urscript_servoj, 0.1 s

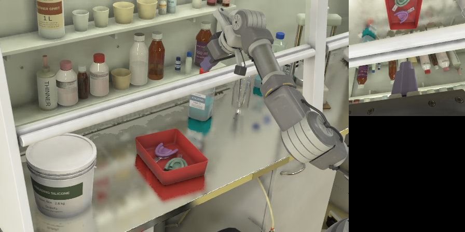R joints -34 59 -118 83 72 79 -18, 554 -208 1272, 45 -45 -77, 71 71 0, 0. Torso joints 85. Camera 523 1179 1869, 7 -87 -49, -99 -11 6
servoj([-0.5903, 1.0333, -2.0549, 1.4509, 1.2485, 1.3846, -0.3156])
rq_move(255)
set_torso([0.085])

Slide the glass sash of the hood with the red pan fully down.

servoj([-0.6187, 1.0612, -2.0397, 1.5257, 1.2658, 1.3428, -0.3455])
rq_move(254)
